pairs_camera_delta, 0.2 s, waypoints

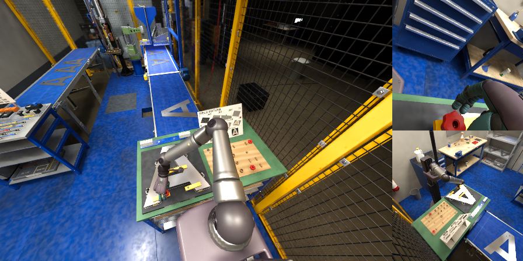R -186 385 811, 0 69 72, -21 71 -67, 50, tips 15 14 124, 23 78 126, 6 80 125, -10 41 58, -21 40 54. Base. Camera 947, 0 -69 -72

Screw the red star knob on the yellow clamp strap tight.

position x=+0 y=+0 z=+0 rotation rx=+0.0 ry=-2.1 rz=-2.2 grip=-2 thumb thumb_x=+0 thumb_y=+1 thumb_z=+0 index index_x=+0 index_y=-1 index_z=+0 middle middle_x=+0 middle_y=-2 middle_z=+0 ring ring_x=+0 ring_y=+0 ring_z=+3 little little_x=+1 little_y=-2 little_z=+3 | base forward=+0 left=+0 turn_left=+0.0
